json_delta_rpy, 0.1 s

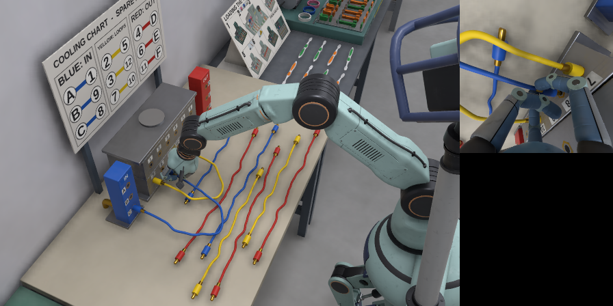R 655 95 903, 35 -5 -93, 93 -13 36, 16, tips 0 28 101, 10 0 132, -10 1 132. Base. Camera 89 896 2014, 30 -63 -72, -91 -42 -1

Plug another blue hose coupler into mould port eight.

{"arm": {"position": {"x": 0.6, "y": 1.3, "z": 0.8}, "grip": 0.01}}
